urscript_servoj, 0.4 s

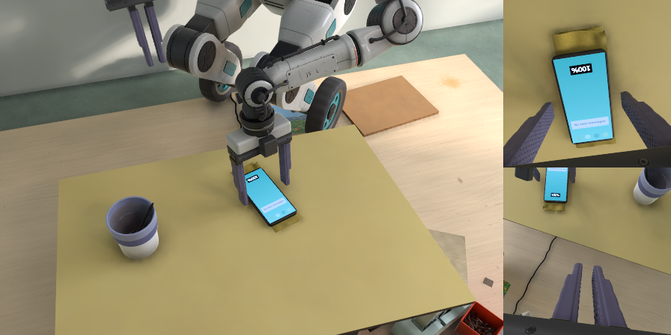R joints 67 40 -91 125 -122 69 32, 367 -54 241, 17 30 -94, 83 -56 -3, 15. L joints 21 31 -49 87 26 -82 -78, 412 248 28, 8 15 -99, -88 48 0, 99. Torso joints 19. Camera 989 555 825, -58 -34 -74, -51 86 0
servoj([1.1749, 0.7048, -1.5870, 2.1799, -2.1309, 1.2083, 0.5528]) # right
rq_move(224) # right
servoj([0.3592, 0.5359, -0.8590, 1.5216, 0.4604, -1.4362, -1.3551]) # left
rq_move(59) # left
set_torso([0.019])

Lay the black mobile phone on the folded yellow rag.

servoj([0.3923, 0.5864, -0.8246, 1.7235, 0.5165, -1.6211, -1.3125]) # left
